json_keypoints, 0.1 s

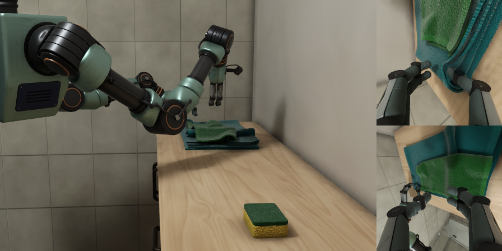R 668 -201 164, 40 39 -83, -59 -58 -56, 30, tips 0 -24 145, 12 23 147, -12 23 146. L 804 21 53, 64 -48 -60, -47 37 -80, 30, tips 0 24 146, 12 -24 147, -12 -24 147. Camera -521 -1102 348, 75 64 -19, 65 -76 0
{"right": {"points": [619.3, -248.2, 263.4, 682.5, -186.3, 178.5, 652.7, -215.4, 150.1], "thumb": [0.0, -24.2, 145.2], "index": [11.5, 23.3, 146.8], "middle": [-11.5, 23.2, 146.5]}, "left": {"points": [727.2, 78.8, 124.7, 791.7, 29.9, 32.6, 815.6, 11.4, 72.9], "thumb": [0.0, 23.9, 145.7], "index": [11.5, -23.6, 147.0], "middle": [-11.5, -23.6, 147.0]}}

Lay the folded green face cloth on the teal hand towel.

{"right": {"points": [619.4, -247.9, 263.4, 682.7, -186.1, 178.5, 652.8, -215.2, 150.1], "thumb": [0.0, -24.9, 144.9], "index": [11.5, 23.2, 146.9], "middle": [-11.5, 23.1, 146.5]}, "left": {"points": [726.8, 79.1, 118.3, 794.1, 28.0, 30.9, 812.4, 13.8, 61.8], "thumb": [0.0, 17.9, 145.7], "index": [11.5, -17.6, 147.0], "middle": [-11.5, -17.6, 147.0]}}
